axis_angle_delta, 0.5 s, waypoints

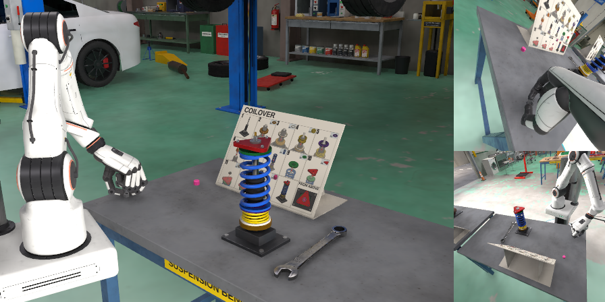R 353 344 724, 0 0 -100, 86 -51 0, 3, tips 24 49 154, 25 84 156, 9 62 92, -14 58 82, -31 59 74. Camera -114 -1214 1391, 46 83 -31, 87 -49 -2

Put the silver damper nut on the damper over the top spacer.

position: 1.7 -4.2 7.0; rotation: -0.01 -0.01 1.00 8.2; gripper: 0.0; thumb: 0.0 0.4 -0.2; index: 0.1 -0.4 -0.2; middle: 0.0 0.1 -0.3; ring: -0.1 0.3 -0.3; little: 0.0 0.1 -0.2
